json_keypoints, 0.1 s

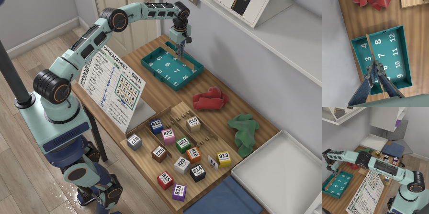R 699 93 902, 0 0 -100, -99 -16 0, 2. Base. Camera -92 -991 2251, 31 51 -80, 83 -56 -4
{"arm": {"points": [698.5, 93.7, 1021.7, 709.2, 95.0, 901.7, 687.9, 91.7, 901.7]}, "base": [0.0, 0.0, 0.000]}

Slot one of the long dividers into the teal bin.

{"arm": {"points": [699.4, 92.7, 1015.3, 709.7, 93.8, 895.4, 689.6, 90.7, 895.3]}}
